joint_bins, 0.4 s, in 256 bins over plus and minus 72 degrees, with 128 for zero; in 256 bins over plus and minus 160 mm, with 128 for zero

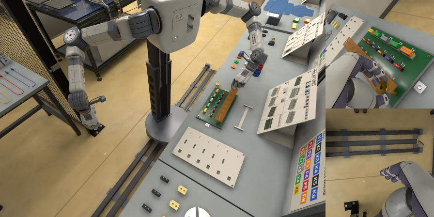R joints 107 134 -129 102 71 -75 -4, 62 -582 102, -66 24 -71, 67 -24 -71, 96, tips 15 -12 123, 21 106 124, 4 106 125, -13 107 122, -28 104 102. L joints 41 67 -72 105 102 -48 -70, 396 254 86, 0 0 -100, -2 100 0, 17, tips 16 -30 124, 25 -62 126, 6 -62 125, -10 -43 56, -22 -42 51. Torso joints 820. Base. Camera 786 -628 910, -51 37 -78, 60 80 -2

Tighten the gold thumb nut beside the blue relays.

128 128 128 128 128 128 128 255 128 128 128 128 128 128 128 128 128 128 128 128 128 128 128 144 105 121 108 125 71 64 7 128 126 128 128 129 128 128 129 128 128 128 128 128 128 128 128 128 128 128
